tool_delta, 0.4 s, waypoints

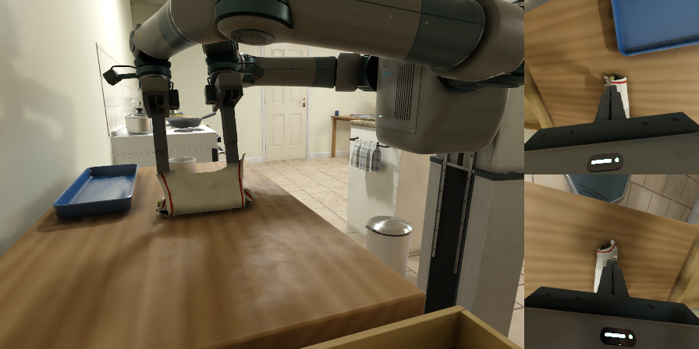R -68 128 672, 9 96 -27, 29 -29 -91, 2. L -207 137 626, 9 96 -27, -28 29 91, 2. Base. Camera 235, 0 24 97, 100 2 0

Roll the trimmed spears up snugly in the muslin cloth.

R501468511485501500498 L500528511515501500499
